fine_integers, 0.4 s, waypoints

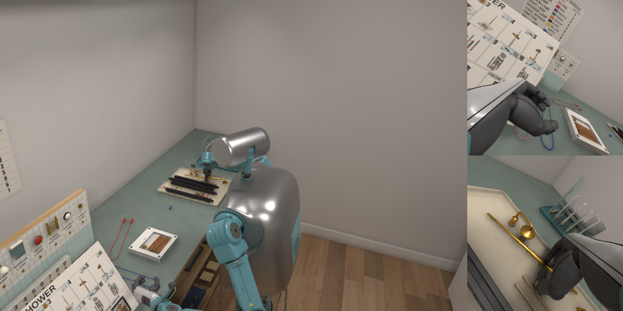R 515 -617 2, 0 0 -100, 23 -97 0, 8, tips 18 31 107, 18 63 107, 6 43 75. L 348 303 111, 36 -89 -26, -93 -38 0, 31, tips 15 -23 125, 21 -70 125, 4 -70 125. Base. Camera -212 1084 1125, 28 -84 -46, -94 -34 6
51485,-61722,230,-31165,-3702,-36,771,1751,3050,10658,1781,6309,10746,624,4334,7455,34786,30292,11089,17162,-11503,13128,3124,1541,-2331,12466,2094,-6954,12515,432,-6955,12522,0,0,0

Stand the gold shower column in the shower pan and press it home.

51423,-61572,275,-31151,-3689,-45,809,1754,3039,10659,1743,6405,10802,620,4340,7472,34788,30283,11094,17162,-11505,13127,3112,1558,-2332,12471,2092,-6976,12519,429,-6926,12477,-1,-13,0
